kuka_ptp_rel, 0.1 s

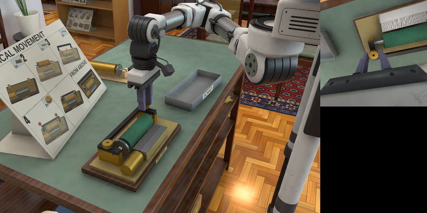R joints 49 95 -78 135 -78 95 -94, 553 107 935, 0 0 -100, -1 100 0, 30. Torso joints 604. Base. Camera 172 767 1391, 38 -76 -52, -89 -45 0

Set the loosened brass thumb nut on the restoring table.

PTP_REL {A1 0.08, A2 1.19, A3 -0.59, A4 -0.03, A5 0.47, A6 -1.16, A7 12.38}
